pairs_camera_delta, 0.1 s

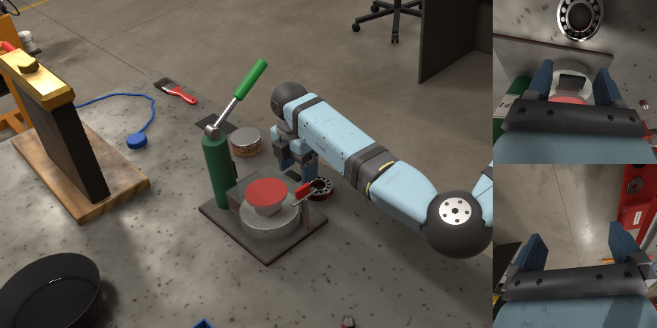R 482 -439 1264, 15 78 61, -77 48 -42, 94. L 112 11 1140, 15 78 60, 62 40 -68, 62. Camera 817, -15 -78 -61

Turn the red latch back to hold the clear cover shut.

R: position x=+1 y=+0 z=+0 | L: position x=+6 y=-12 z=-25 rotation rx=+0.0 ry=+0.0 rz=+0.1
